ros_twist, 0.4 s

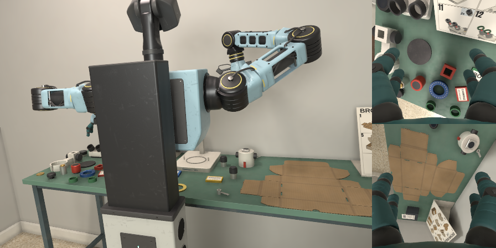R 389 -239 1150, 3 -17 -98, 98 17 0, 112, tips 19 -66 131, 19 66 131, -19 66 131, -19 -66 131. L 466 543 951, 24 29 -93, 17 -95 -25, 99, tips 19 58 132, 19 -57 132, -19 -57 132, -19 57 132. Base. Camera -711 -336 1262, 93 30 -20, 29 -95 -7

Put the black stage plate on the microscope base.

right_twist: {linear: {x: 0.000, y: 0.000, z: 0.000}, angular: {x: 0.00, y: 0.00, z: 0.00}}
right_gripper: {position: 0.112}
right_thumb: {thumb_x: 0.000, thumb_y: 0.000, thumb_z: 0.000}
right_index: {index_x: 0.000, index_y: 0.000, index_z: 0.000}
right_middle: {middle_x: 0.000, middle_y: 0.000, middle_z: 0.000}
right_ring: {ring_x: 0.000, ring_y: 0.000, ring_z: 0.000}
left_twist: {linear: {x: -0.031, y: 0.182, z: -0.122}, angular: {x: -0.25, y: -0.46, z: 1.07}}
left_gripper: {position: 0.093}
left_thumb: {thumb_x: 0.000, thumb_y: -0.004, thumb_z: 0.000}
left_index: {index_x: 0.000, index_y: 0.003, index_z: 0.001}
left_middle: {middle_x: 0.000, middle_y: 0.003, middle_z: 0.001}
left_ring: {ring_x: 0.000, ring_y: -0.003, ring_z: 0.001}
cmd_vel: {linear: {x: 0.000, y: 0.000}, angular: {z: 0.000}}
